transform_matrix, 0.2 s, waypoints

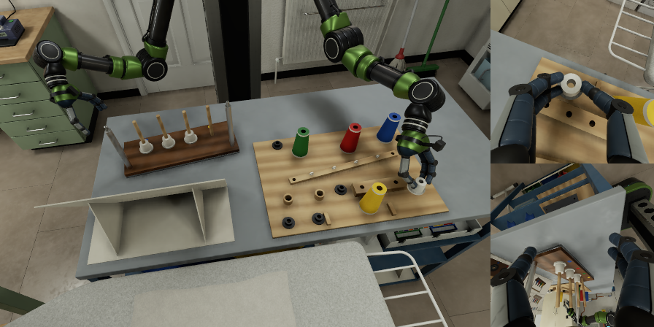R 346 -602 96, 14 39 -91, -94 33 0, 110, tips 0 -65 146, 12 62 147, -12 63 147. L 859 347 104, 62 14 -77, 23 -97 0, 24, tips 0 20 146, 12 -21 147, -12 -21 147. Base. Camera 1207 -209 813, -59 10 -80, 21 98 -4
right matrix: -0.301 -0.943 0.143 0.346 -0.857 0.333 0.393 -0.602 -0.418 -0.004 -0.908 0.096; gripper: 0.110; thumb: 0.000 -0.065 0.146; index: 0.012 0.062 0.147; middle: -0.012 0.063 0.147
left matrix: 0.753 0.228 0.617 0.859 0.177 -0.974 0.144 0.347 0.634 0.000 -0.774 0.104; gripper: 0.024; thumb: 0.000 0.020 0.146; index: 0.012 -0.021 0.147; middle: -0.012 -0.021 0.147
base: 0.000 0.000 0.000

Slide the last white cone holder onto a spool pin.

right matrix: -0.301 -0.943 0.143 0.346 -0.857 0.333 0.393 -0.602 -0.418 -0.005 -0.908 0.096; index: 0.012 0.063 0.147
left matrix: 0.777 0.228 0.587 0.838 0.180 -0.974 0.141 0.339 0.604 -0.004 -0.797 0.145; gripper: 0.009; thumb: 0.000 0.013 0.143; index: 0.012 -0.015 0.145; middle: -0.012 -0.015 0.145
